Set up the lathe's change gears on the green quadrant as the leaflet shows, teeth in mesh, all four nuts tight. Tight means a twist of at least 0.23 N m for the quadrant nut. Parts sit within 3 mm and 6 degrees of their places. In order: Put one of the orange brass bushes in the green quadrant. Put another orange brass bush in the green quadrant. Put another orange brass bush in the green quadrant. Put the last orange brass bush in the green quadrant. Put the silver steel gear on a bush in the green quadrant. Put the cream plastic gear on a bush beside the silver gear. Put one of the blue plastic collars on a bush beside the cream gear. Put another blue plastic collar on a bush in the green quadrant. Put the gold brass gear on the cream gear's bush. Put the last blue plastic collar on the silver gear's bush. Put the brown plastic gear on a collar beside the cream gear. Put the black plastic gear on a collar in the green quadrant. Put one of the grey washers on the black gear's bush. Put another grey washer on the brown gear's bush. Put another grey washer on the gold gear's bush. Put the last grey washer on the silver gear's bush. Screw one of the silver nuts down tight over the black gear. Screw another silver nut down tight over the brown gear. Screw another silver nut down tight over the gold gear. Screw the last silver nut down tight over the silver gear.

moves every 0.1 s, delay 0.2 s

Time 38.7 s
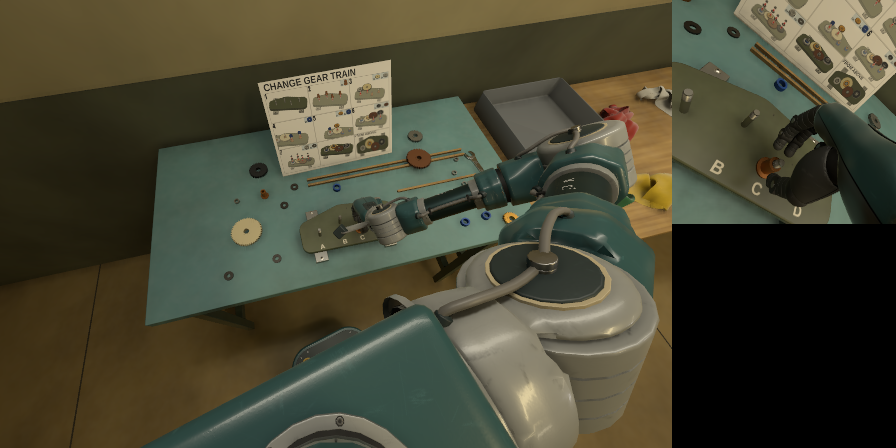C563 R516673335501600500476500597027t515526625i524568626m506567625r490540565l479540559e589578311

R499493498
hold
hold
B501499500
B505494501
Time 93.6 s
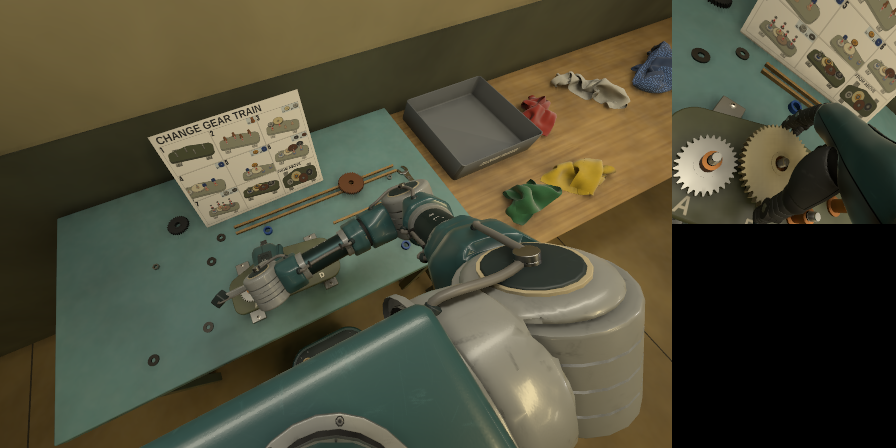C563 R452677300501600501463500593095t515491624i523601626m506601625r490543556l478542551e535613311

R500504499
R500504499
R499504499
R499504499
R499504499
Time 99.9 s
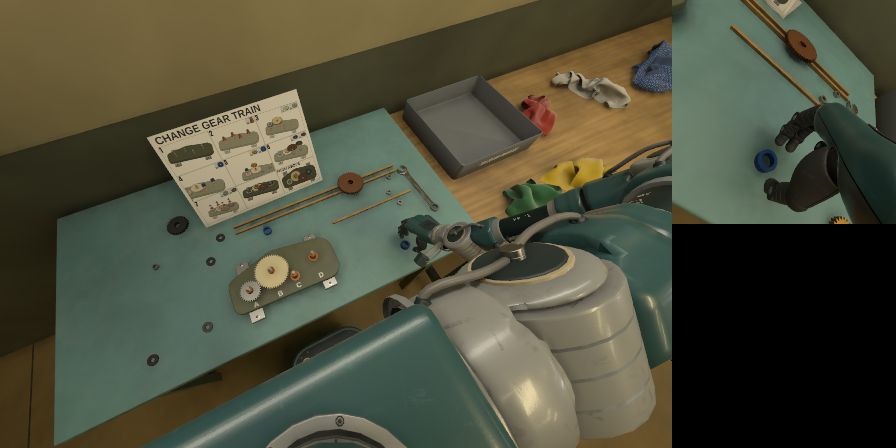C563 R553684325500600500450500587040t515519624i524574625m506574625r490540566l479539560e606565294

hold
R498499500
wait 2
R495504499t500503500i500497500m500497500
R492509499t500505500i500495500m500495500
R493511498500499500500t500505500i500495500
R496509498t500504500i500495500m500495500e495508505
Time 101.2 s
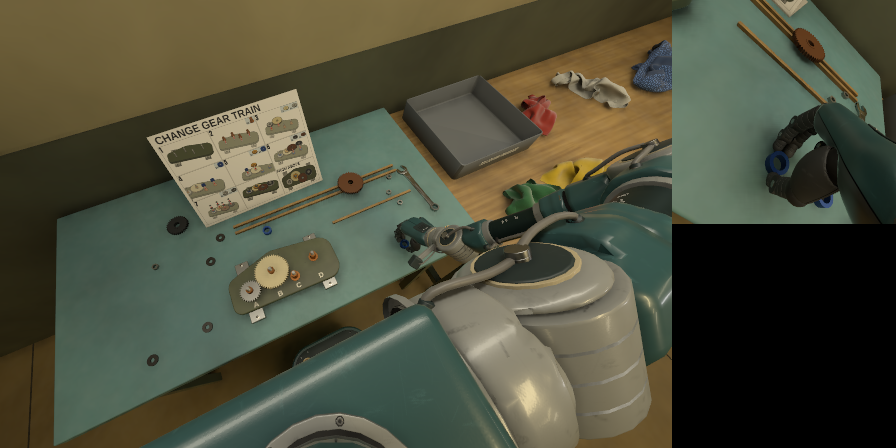C563 R551689325500600500449500586024t515527624i524565625m506566625r490540566l479539560e603569297

Rt501512497i499497498m500496498r500500497l500500497
Rt501517496i499495498m500494498l501500497
Rt501512497i499495499m500495498r500500497l501501497
Ri499494499m500494498r500500497l501501497
Rt501511497i499493498r500500497
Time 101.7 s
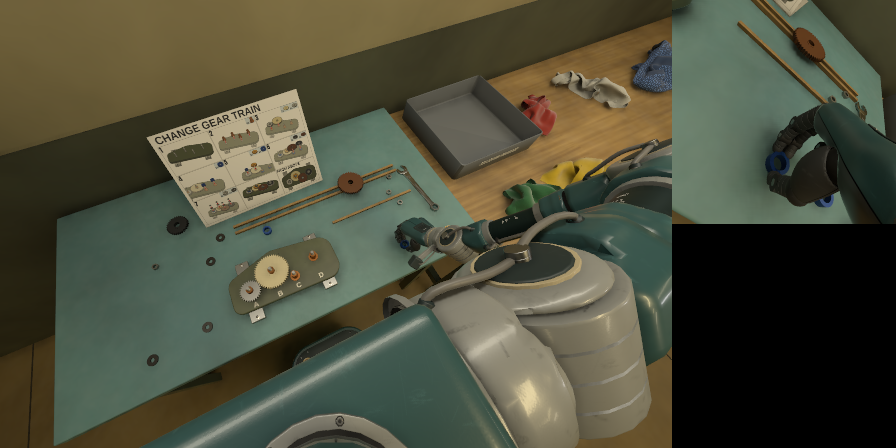C563 R551689325500600500449500586020t515529624i524564625m506565625r490540564l479539557e603569297

R500498499t501512497r500500497l500500498
R500493499r500500497l500500498
R498487499t501513496l500500498
R493479497500502500500m499493497r500501498l500501498
R486474494501503500500t501514496
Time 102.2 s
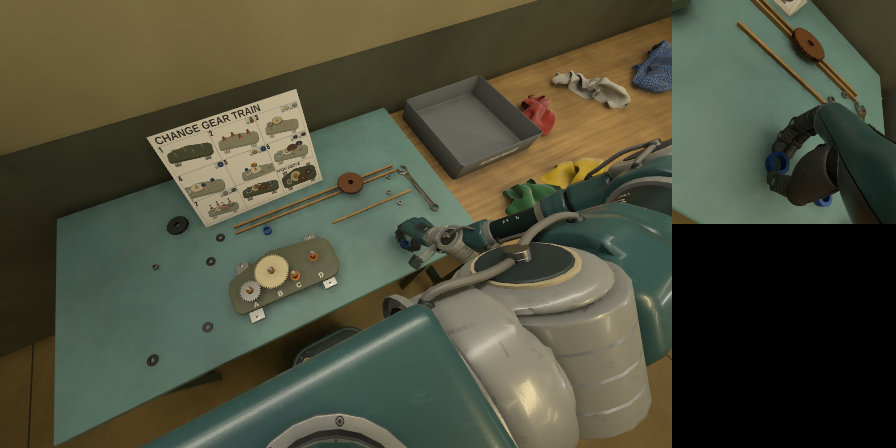C563 R551688325500600500450500586020t515528624i524563625m506564625r490540559l479540554e604568296

R471474490502507500500i499493498r499501498l500501499
R457479486502511500500m500493498r499501499l500501499
R448486483502514500500t501515496i499492498
R446492482503516500500t501516495r500502499
R446494481503517500500m500492497e468544523
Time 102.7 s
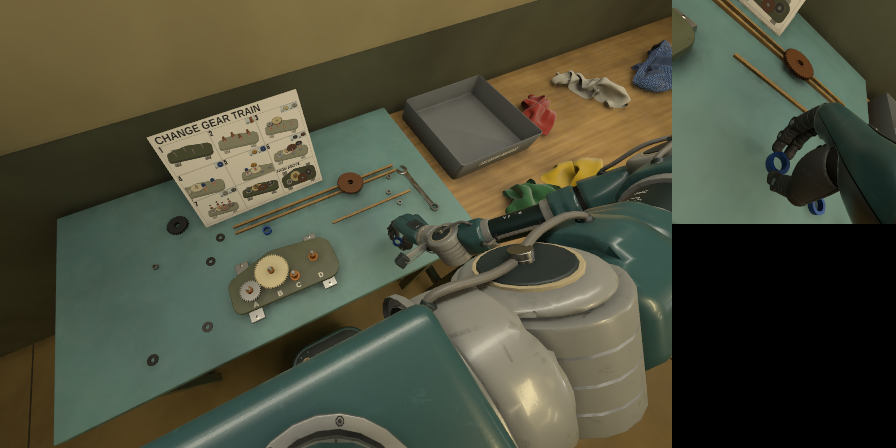C563 R540676321500600502458498591020t515529624i524563625m506564625r490541557l478542551e604566296

R447493482503518500500e461547522
R449492482503518500500e456550517
R450493481503519500500e451552511
R450493481504519500500e445552506
R451493483504518500500e441548501
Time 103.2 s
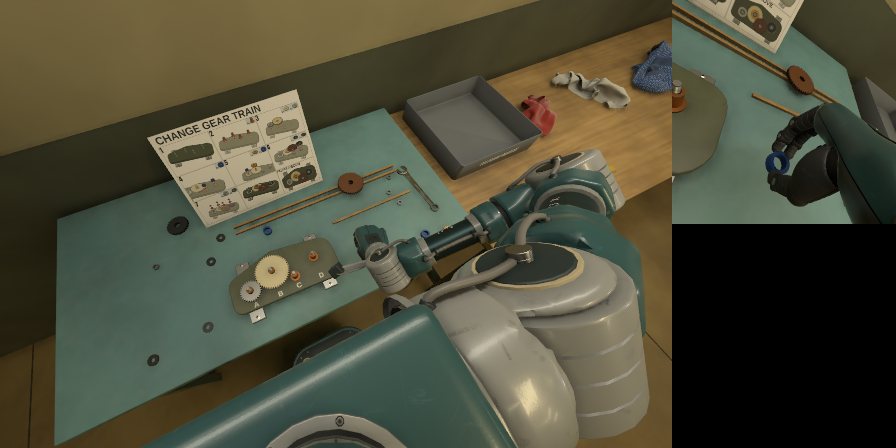C563 R516673313500600506485494599020t515529624i524563625m506564625r490543556l478542551e587589306

R457494485503515500500e447539497
R463494488502512500500e455529495
R466495489502510500500e466532478
R467495489502508500500e480546445
R471496490501507500500e486549427
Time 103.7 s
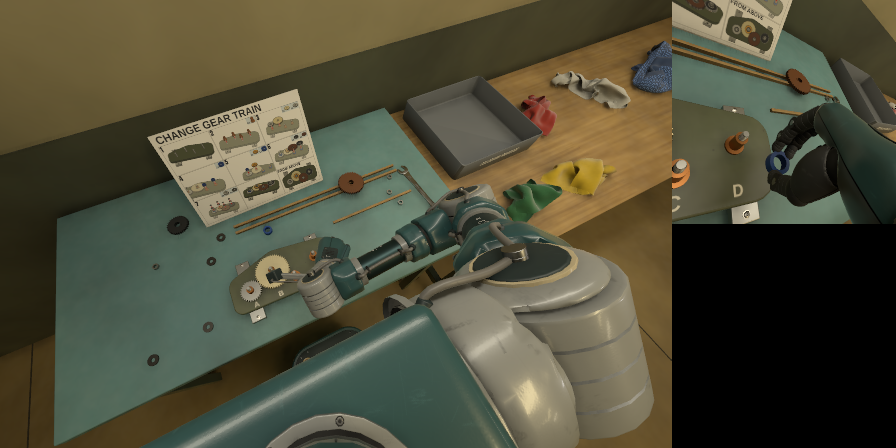C563 R490669305502599511517489598019t515529624i524563625m506564625r490543556l478542551e560612307

R475497491501507499500e481539432
R475497492502506500500t502515496i498491497e474527445
R474501492503505500500e473518458
R476505492502503500500e475511468
R483505494501502500500e483506480
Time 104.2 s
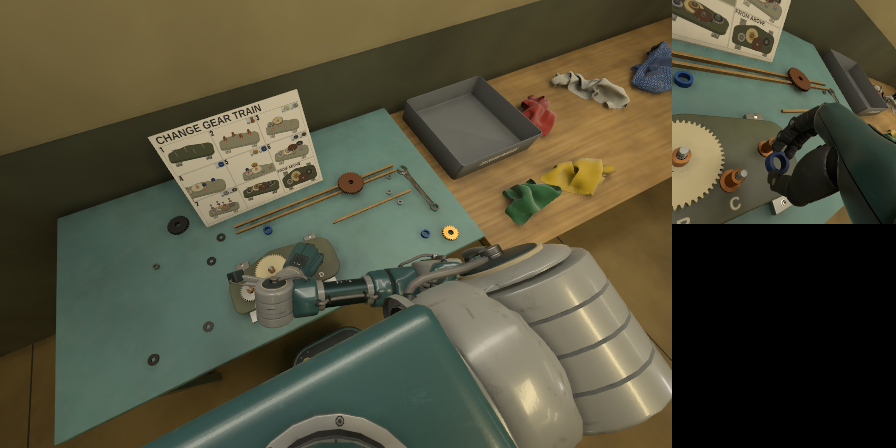C563 R475667301504599511530488594019t515529624i524563625m506564625r490543556l478542551e547632277

hold
hold
hold
R499500499
hold
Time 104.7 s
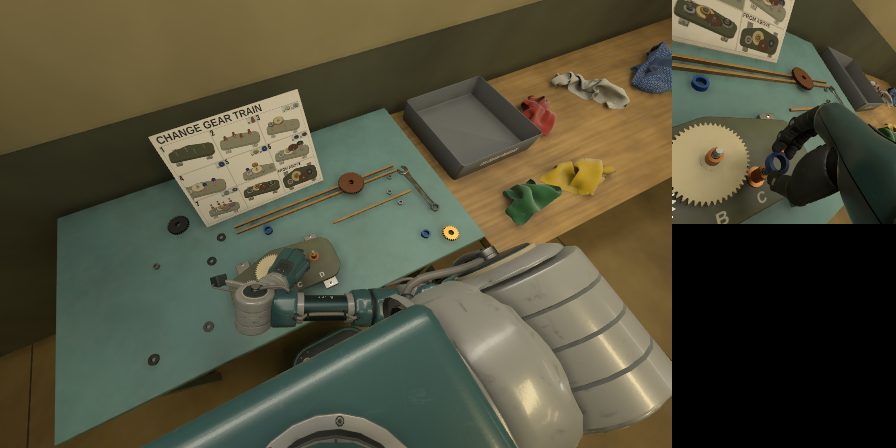C563 R469668298505599513534486593020t515529624i524563625m506564625r490543556l478542551e540635268

R499501498501500500500
R499506496
R500510494502499499500
R499512495
R499510496
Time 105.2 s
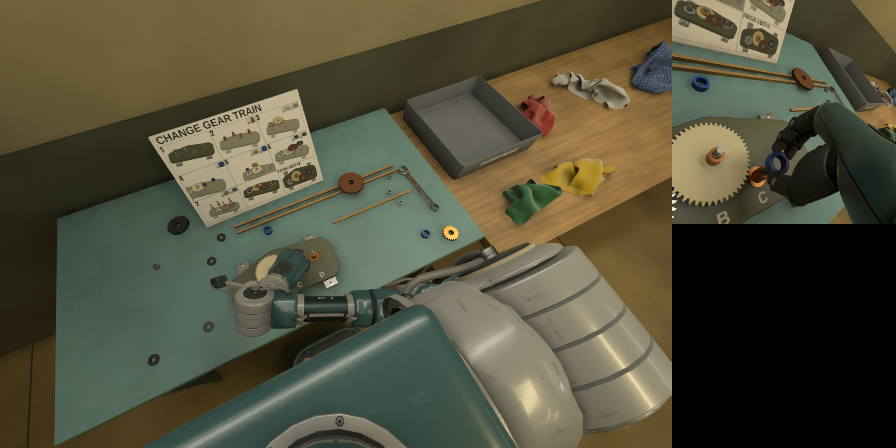C563 R468669298505599513534486593020t515529624i524563625m506564625r490543556l478542551e540635268

R499506498
hold
hold
hold
hold
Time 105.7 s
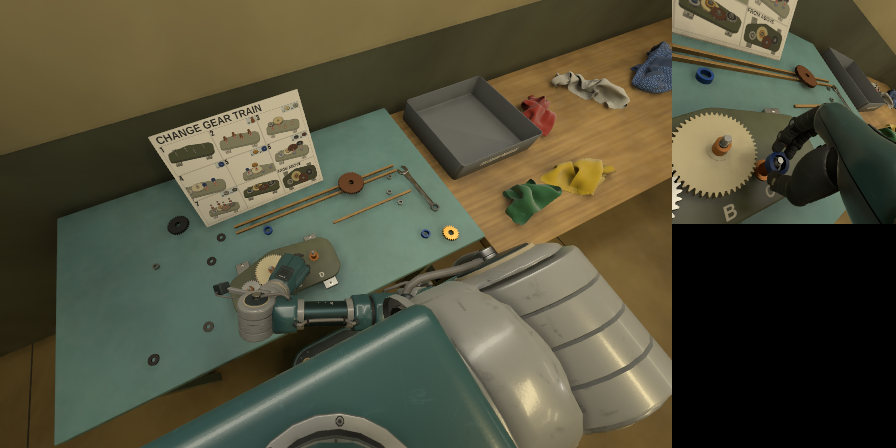C563 R468674297505599515533484593020t515529624i524563625m506564625r490543556l478542551e540636266

R499500498
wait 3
R500501499
R500503499501501501500
R501504499
R501503499
R500503499
R500502499
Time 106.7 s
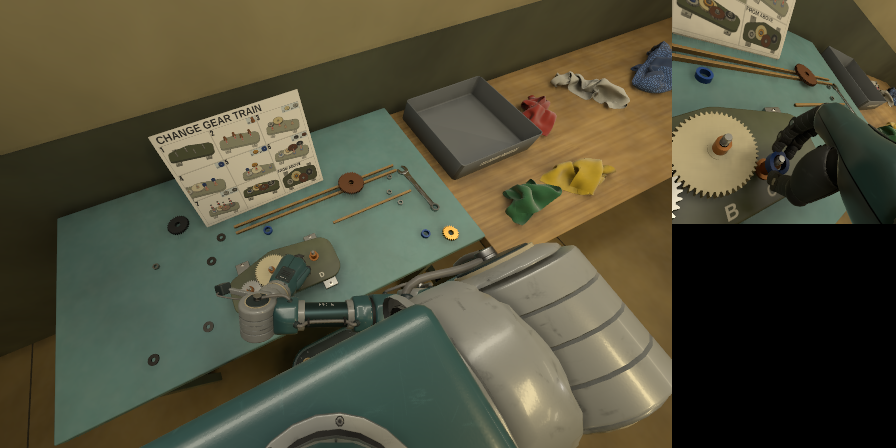C563 R469675297505599516534484593019t515529624i524563625m506563625r490543556l478542551e541636266

hold
R500501500
hold
R501501501
R501501502
R501501502
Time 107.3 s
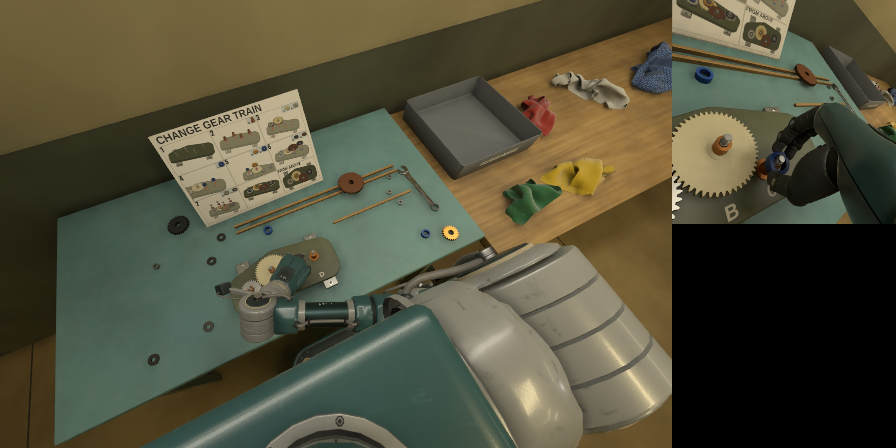C563 R469675297505599516534484593019t515528624i524563625m506563625r490543556l478542551e541636266

R501501502
R500500502497500501500
R500500502494500502500
R501500501492500503500t503517495m500494498
R501501500493500503500
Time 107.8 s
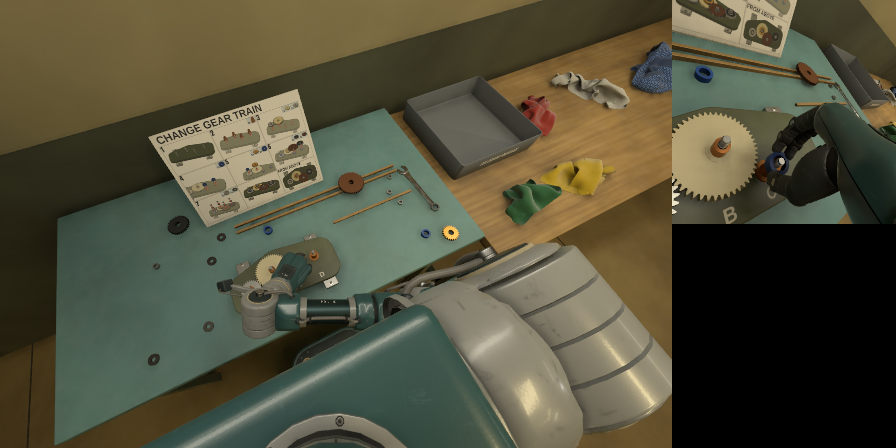C563 R469675298504599512534487593020t515528624i524563625m506563625r490543556l478542551e542636267

R500501499
R499501498
R498500498500500500500
hold
hold
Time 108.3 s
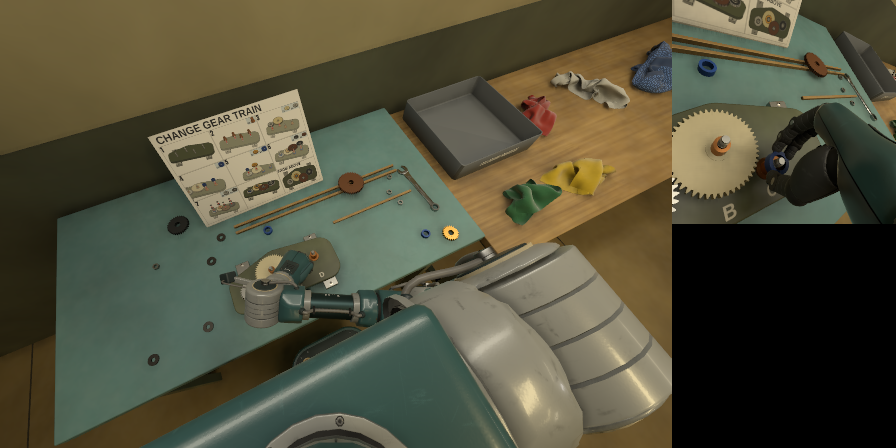C563 R469675298501600505534495594020t516528624i524563625m506563625r490543556l478542551e543635266

R500503498
R500507498500500501500
R500509499t501516495
R500509499
R499508499
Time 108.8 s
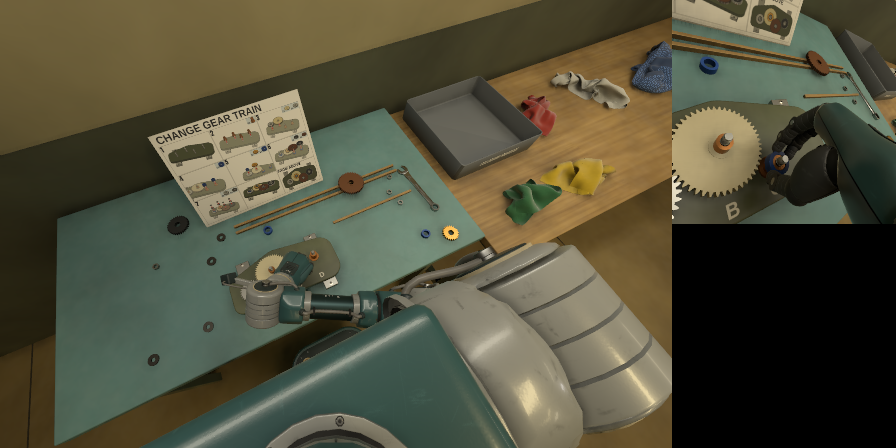C563 R469677298500600504534496594020t516528624i524563625m506563625r490543556l478542551e543635266

R499507499
R500504499
hold
R500501499
hold
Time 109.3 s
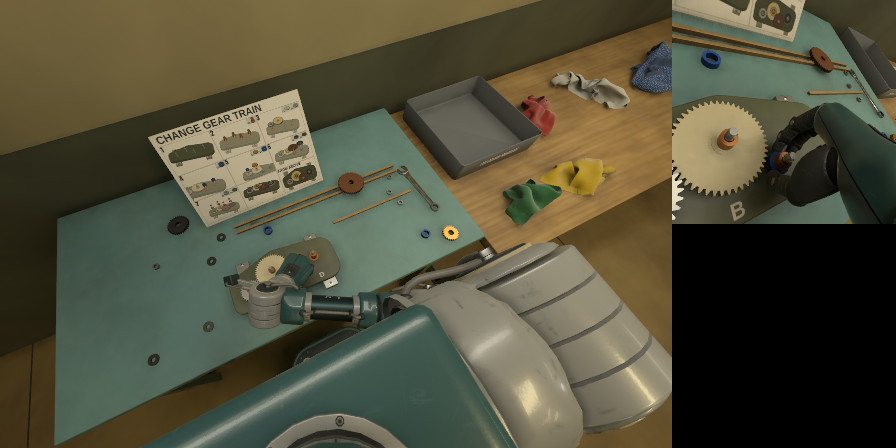C563 R469681298500600505534496594019t516529624i524563625m506563625r490543556l478542551e543636265

Rt500512497i498493498m500495498
Rt500504499i499498499m500498499
Rt500499500i500501500m500501500
Rt500499500m500501500
Rt500498500i500502500m500502500
Rt500498500i500502500m500502500
Rt500495500i500507500m500506500r500499501l500499501
Rt500493500i500508500m500508500r500500503l500500503
Rt500495500r500498505l500499504
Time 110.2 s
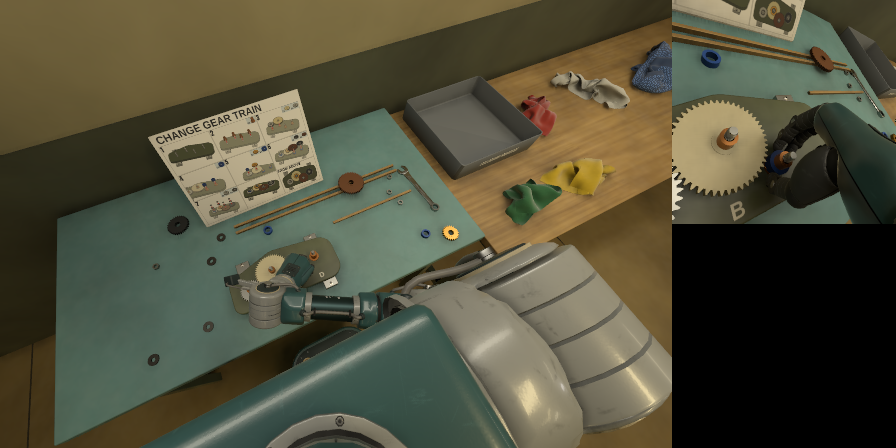C563 R469681298500600504534496594026t516525624i524567625m506567625r490543556l478542551e544636265

Rr500499503l501497504
Rr500497504l501498505
R499499499r500498504
R499497499
R499490498r500500502l500500502
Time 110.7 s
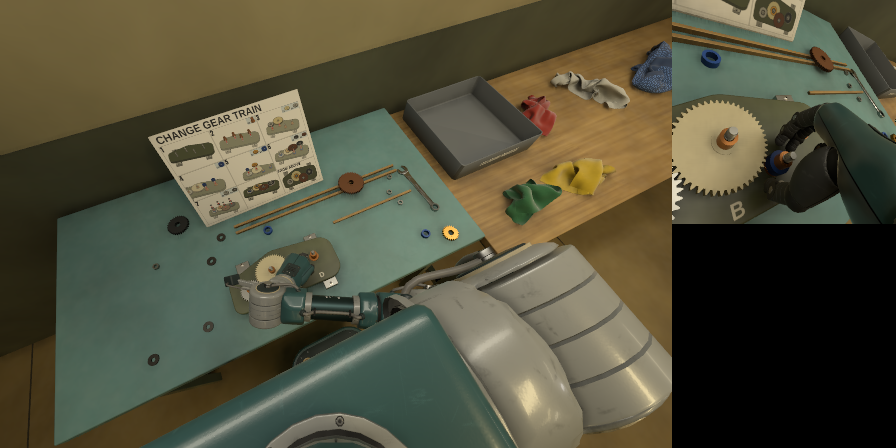C563 R469681298500600504534496594039t515520624i524574625m506574625r490540562l479539557e544635265

R501483499
R510475502500498500500r500501501e510499497
R521473506500496500500r500501501e520499488
R535481511500494499500e536495488
R546491515500493499500
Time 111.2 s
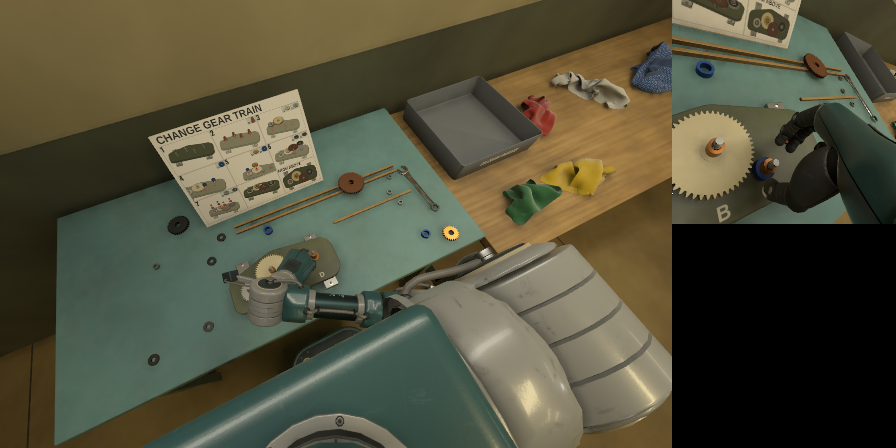C563 R472672299499600504532496595039t516519624i524574625m506574625r490540565l478539560e545635265

R551499518500492499500
R550503517500491500500
R549505516500490500500e562466514
R549505516500489500500
R550505518499489499500
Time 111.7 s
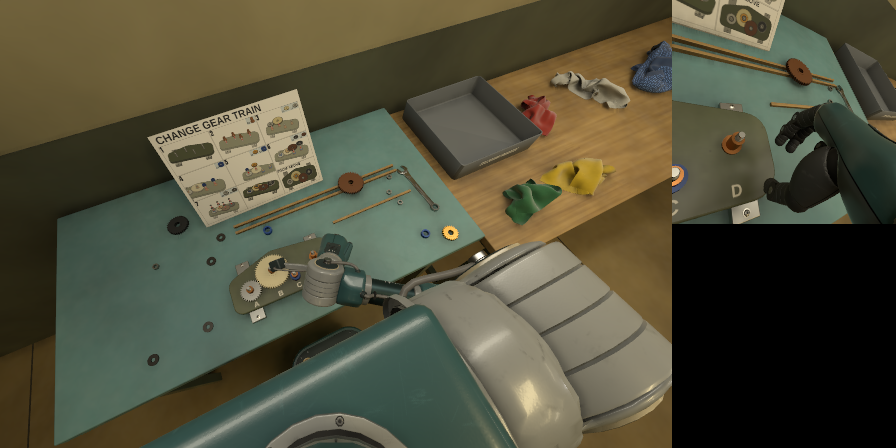C563 R493670306500600504520496598039t516519624i524574625m506574625r490540566l478539560e570628264

R551505518499488499500
R551505518499488500500e549439520
R551506518500488500500e542435522
R550506519500489500500e532435523
R549505519499489499500
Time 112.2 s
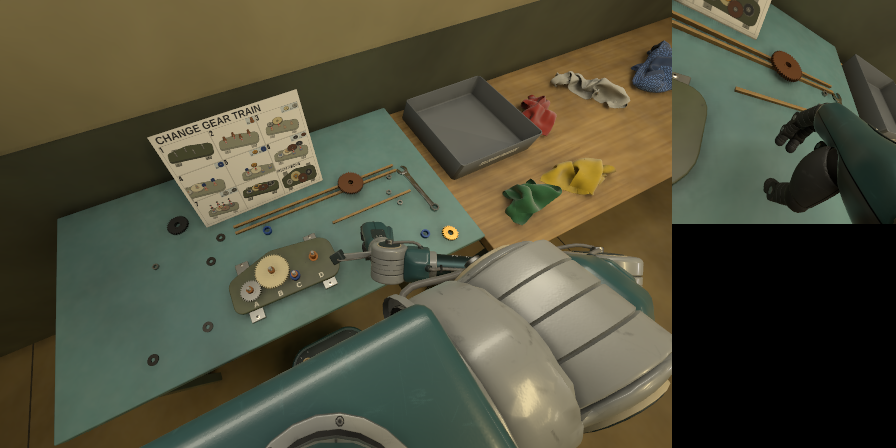C563 R522673317499600502497498600039t516519624i524574625m506574625r490540566l478539560e598603273

R549504518499489499500
R549505517499489500500
R549505517499490500500
R548505518500491500500
R548507518500492499500
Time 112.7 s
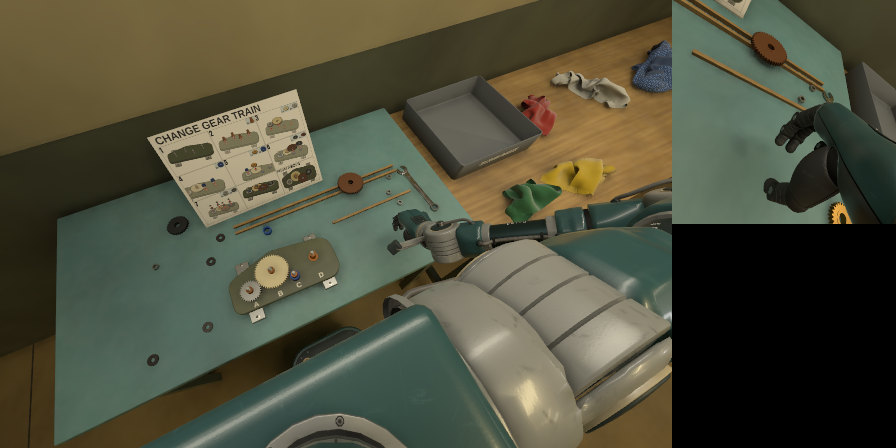C563 R548676327500600501477499597039t516519624i524574625m506574625r490540566l478539560e609572283

R545510516500493499500
R532515511500496500500
R518518504500498500500
R506513500
hold
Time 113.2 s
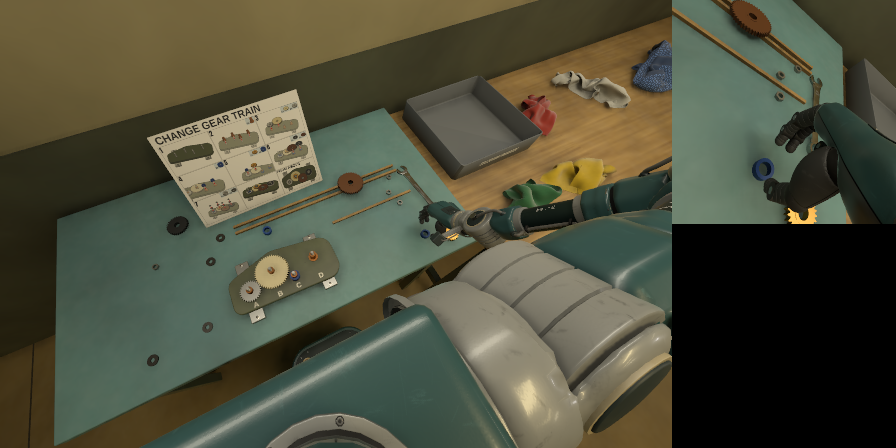C563 R569682334500600500466500594039t516519624i524574625m506574625r490540566l478539560e609560288

hold
hold
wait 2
R499499500
R499499501
hold
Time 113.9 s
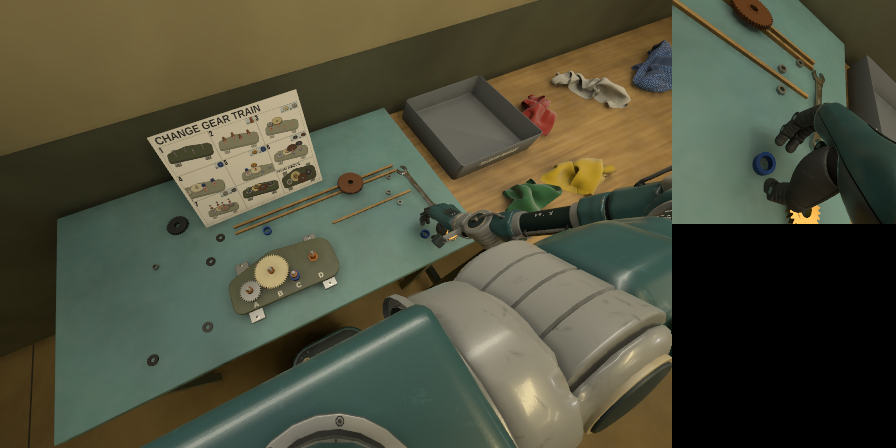C563 R570684335500600500466500594039t516519624i524574625m506574625r490540566l478539560e610564286

hold
hold
R496506497t499504500i500495500m500495500
R493511496499500500500
R494513496t500504500i500495500m500495500
R497511499t500503500i500495500m500495500
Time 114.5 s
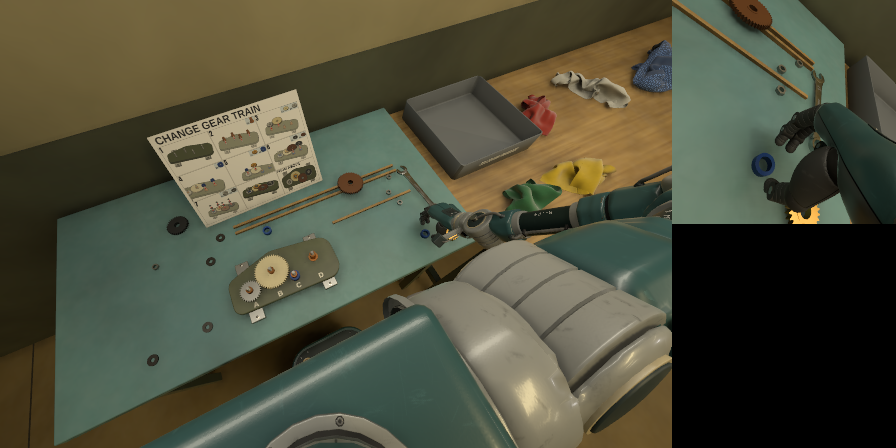C563 R570685335500600500466500594037t515520624i524573625m506573625r490540566l478539560e610565285

R498507499t500503500i500495500m500495500
Rt500503500i500495500m500495500
Rt500504500i500495500m500495500
Rt500499500i500494500m500495500
Rt500503499i499498499m500499499
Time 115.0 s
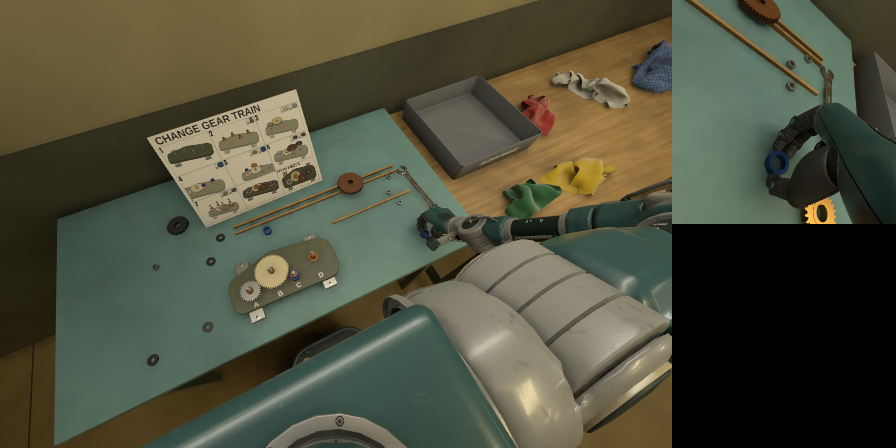C563 R569689334500600500466500594024t515525624i524565626m506564625r490540566l478539560e610571283

Rt501510497i499496498m500497498r500500498l501500498
Rt502518496i499494498m500495498r500500497l501500497
Rt502518496i499492498m500494498r500500497
Rt501516496m500493497r500500497l501500497
Ri498490497m500492497r500500497
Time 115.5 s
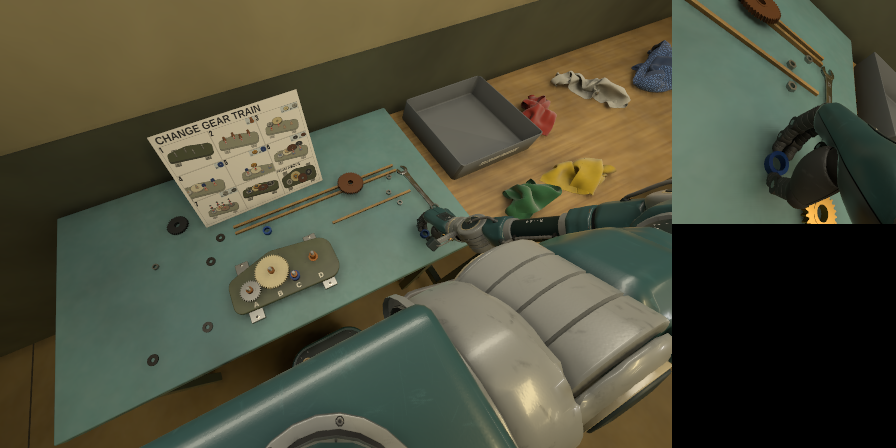C563 R568689334500600500466500594021t515527624i524563625m506562625r490540564l479539558e610571283

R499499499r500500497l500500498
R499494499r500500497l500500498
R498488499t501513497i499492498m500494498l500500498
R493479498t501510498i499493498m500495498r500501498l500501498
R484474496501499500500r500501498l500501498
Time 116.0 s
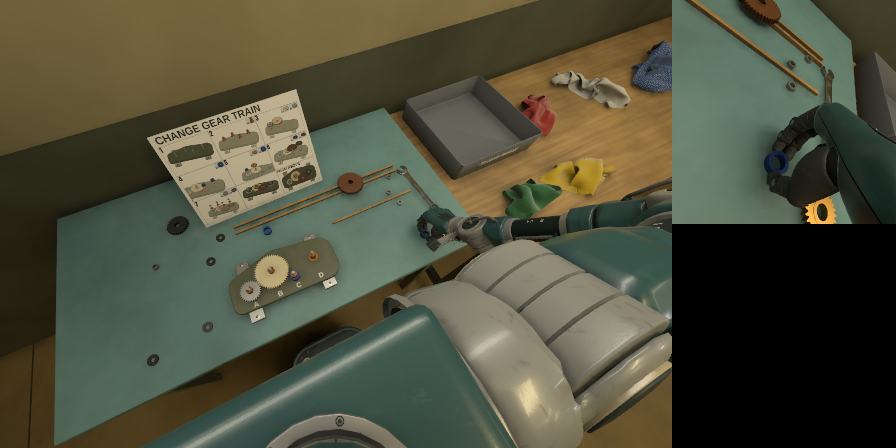C563 R568689334500600499466501594020t515528624i524564625m506562625r490540559l479539554e610570283

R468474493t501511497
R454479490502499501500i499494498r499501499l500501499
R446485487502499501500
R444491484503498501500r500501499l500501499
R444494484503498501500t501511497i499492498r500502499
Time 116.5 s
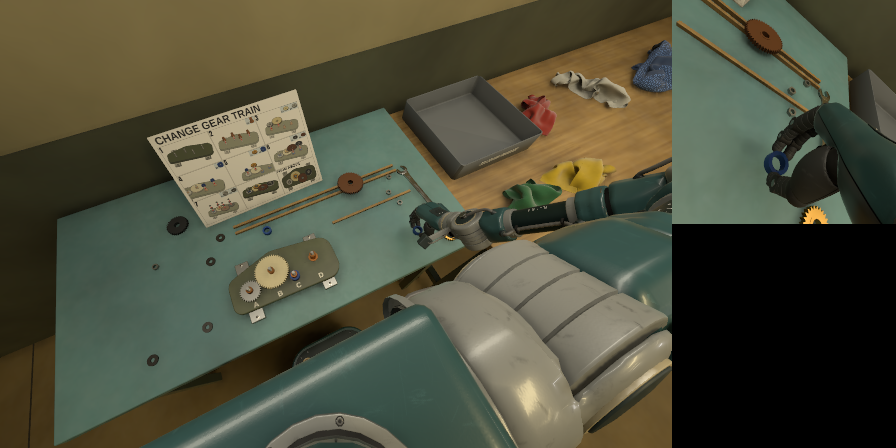C563 R557677332500600501465499594021t515527624i524563625m506562625r490541557l478541552e609562287

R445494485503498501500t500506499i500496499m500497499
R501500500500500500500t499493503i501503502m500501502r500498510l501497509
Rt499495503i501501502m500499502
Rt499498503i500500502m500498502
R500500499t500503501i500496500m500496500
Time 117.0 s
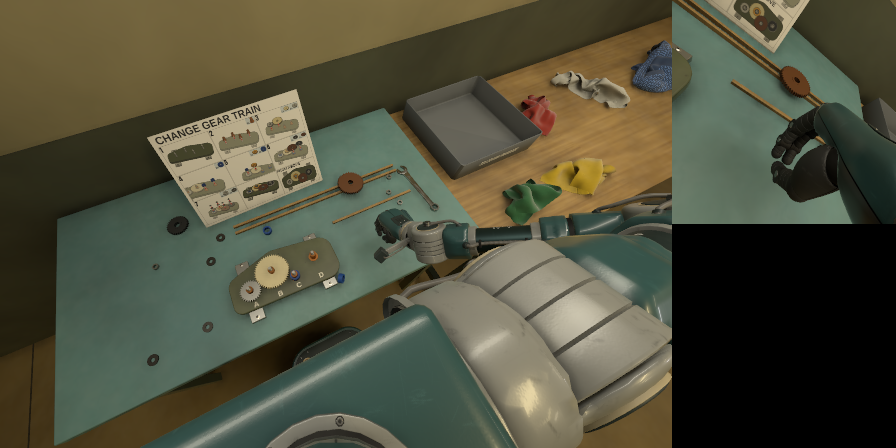C563 R536674326499600505463495593004t516538622i523557624m506556624r490542558l479540553e609576283

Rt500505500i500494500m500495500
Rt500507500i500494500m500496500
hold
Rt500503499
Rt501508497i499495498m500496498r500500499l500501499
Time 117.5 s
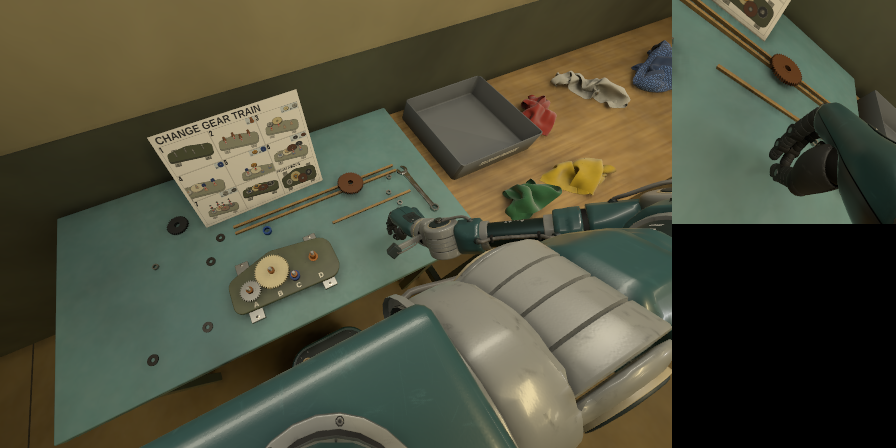C563 R540675327499600504463496593000t515539625i524553626m506552625r490540566l479539560e609573283

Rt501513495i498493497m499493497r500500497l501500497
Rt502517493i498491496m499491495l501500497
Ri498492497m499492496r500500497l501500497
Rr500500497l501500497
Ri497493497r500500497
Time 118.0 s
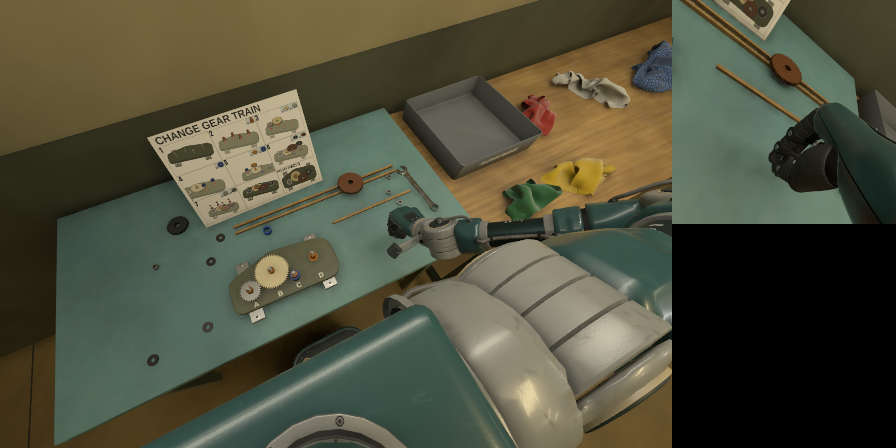C563 R540675327499600504463496593000t515543624i524549625m506549625r490540563l479539557e609573283

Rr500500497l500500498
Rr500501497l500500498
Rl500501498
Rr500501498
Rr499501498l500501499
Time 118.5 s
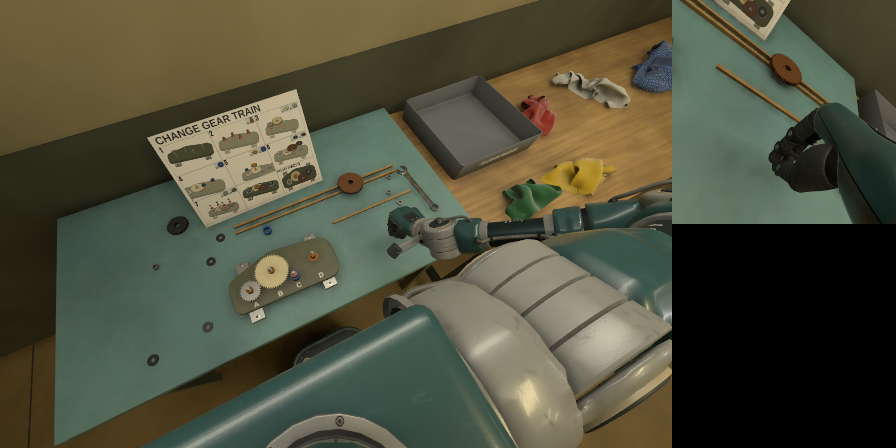C563 R540675327499600504463496593000t515543623i523550625m506549625r490540559l479539554e609573283

Rl500501499
Rm500496498
Rt501509497i499500500
Rt500490503i500519504m499488484r500500501
Rt500473504i498540503m499486466r500499504l500500502
Rt497456501i494547498m499494457l501499505
Rt500464499i493533495m501504470r500499507l500499504
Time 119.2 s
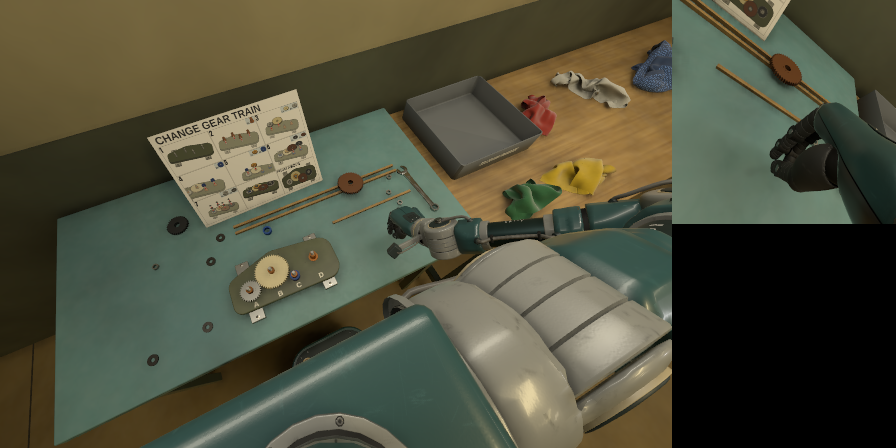C563 R540675327499600504463496593000t516538625i523562628m505542615r490541557l479541552e609573283

Rt501472496i495518495
Rt501484496i497509497r500500504l500500502
Rm500502497
Rr500500501l500500502
hold
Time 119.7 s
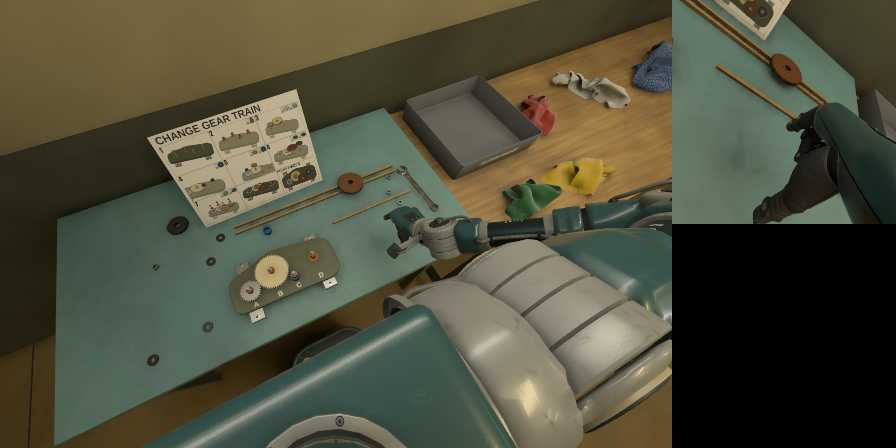C563 R540675327499600504463496593068t515490624i515604624m506542577r490540565l478540557e609573283

Rl500500501
Rl501500501
hold
Rt500502501i500499500
R505499488t500512502i500494502
R514499470t500517501i500490501
R522499455i500489500
R526498449500501501500t500511500i500490500
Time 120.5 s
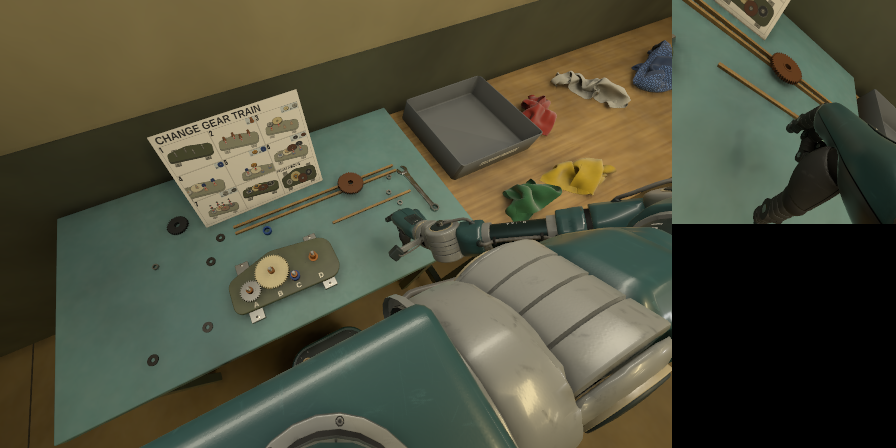C563 R542675324499600504463496593061t515495624i515600626m506543574r490540566l479540559e609572283

R527497448499502503500t500512500i500490500
R526496448498502505500t500507500i500489500
R525497448497503506500t500505500i500490500
R525498449497503506500t500503500i500496500
R522503448497504506500t500501500i500498500
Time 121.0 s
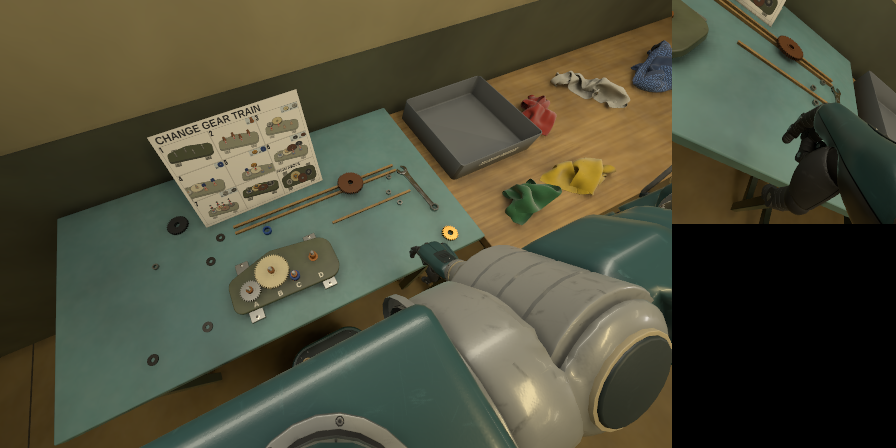C563 R555673298494600503466495594034t515513624i515581626m506543574r490540566l479540559e610558288

R515511447497504507500t500507499i500492499m501500498r500500499l500500499e507515479
R501524452497504508500t500499500i500498500m501500500r500501500l500499500e509530468
R484536464497504508500t500500501i500501500r500500501
R473543473497504508500t500498500r500500501l500500501
R469545480497504507500
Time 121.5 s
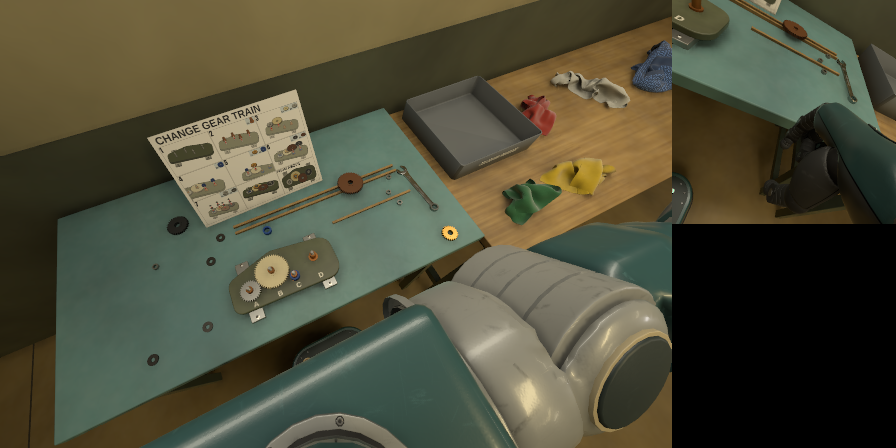C563 R561680273480598499473496596027t515517624i515575625m507543574r490540566l479539559e612564281

R468544483497504507500
R468544485497504507500
R468545484497503507500
R467546483497503506500
R466545482497503505500
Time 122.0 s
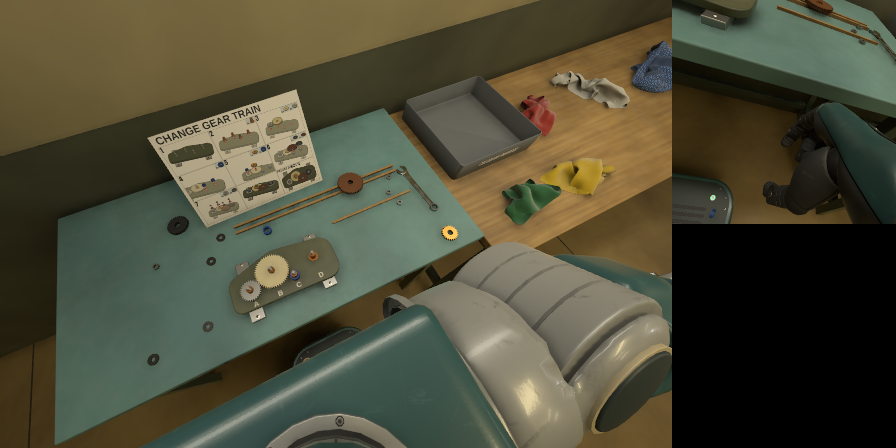C563 R547701264468595496480497598029t515516624i515577626m507543574r490540566l479539560e609589259

R465543483498503505500
R468540485499502503500
R471536486499501501500
R480525491
R490512496
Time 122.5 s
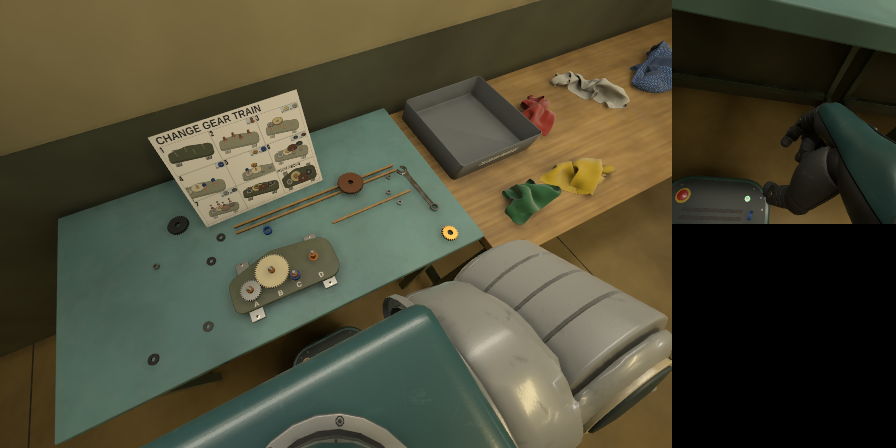C563 R528726254458591494485499599029t515516624i515577626m507543574r490540566l479539560e593612246

hold
hold
hold
hold
hold
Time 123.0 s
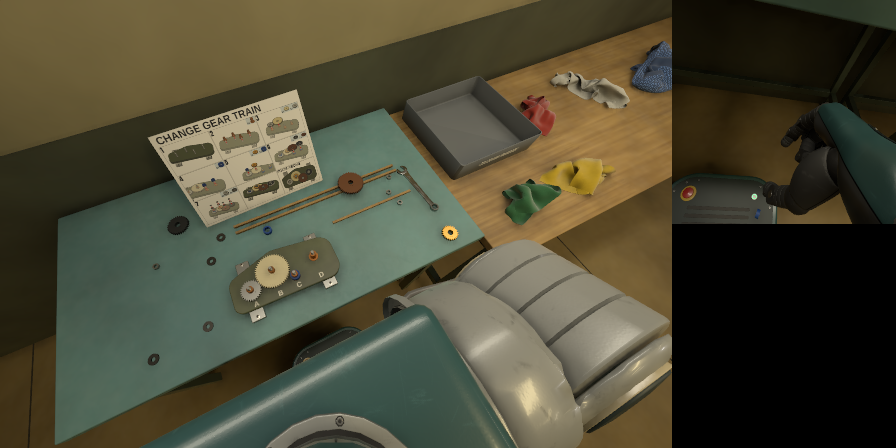C563 R524731252458591494485500599029t515516624i515577626m507543574r490540566l479539560e586617244

R499502500
R499505500e501505500
R499508501e502509500
R500511501e503512500
R500514500e501514500
R499518500e500518500
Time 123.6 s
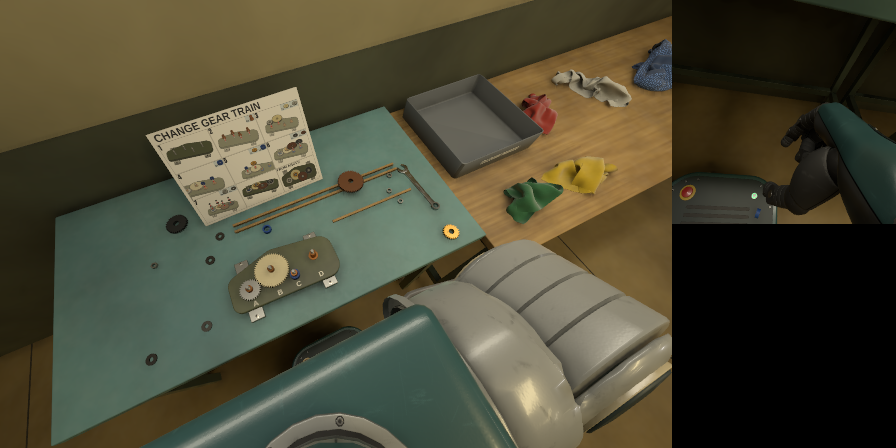C563 R524731252459591494485500599029t515516624i515577626m507543574r490540566l479539560e587617244

R499521500e499521501
R498524501e498523501
R499526500e497524501
R499524500e498523500
R499522500e499522500
